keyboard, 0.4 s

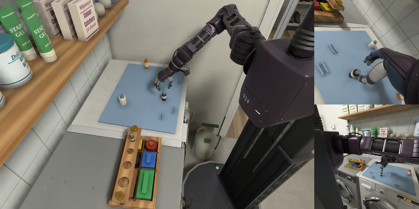R 32 658 757, 0 100 0, -98 0 -17, 38, tips 13 14 104, 20 65 105, 5 65 105, -8 34 56, -17 33 50. Base. Camera 1603, 0 72 69, 100 1 0

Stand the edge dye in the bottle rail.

> f3
